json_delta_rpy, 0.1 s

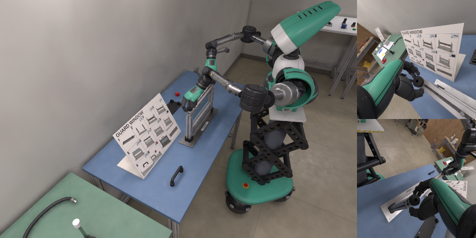R 436 -83 1026, 0 0 -100, -22 98 -1, 38, tips 15 20 124, 24 73 125, 6 73 125, -10 41 66, -21 40 59. L 520 237 1028, 1 -1 -100, -73 -69 0, 38, tips 15 -20 124, 24 -74 125, 6 -74 126, -10 -40 66, -21 -39 59. Base. Camera 330 1205 1791, 19 -73 -65, -97 -25 -1

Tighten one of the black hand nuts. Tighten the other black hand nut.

{"right": {"position": {"x": 0.5, "y": 0.1, "z": -0.2}, "rotation": {"roll": 0.1, "pitch": 0.2, "yaw": 10.6}}, "left": {"position": {"x": 0.2, "y": 0.0, "z": -0.6}, "rotation": {"roll": -0.1, "pitch": 0.2, "yaw": 10.8}}}
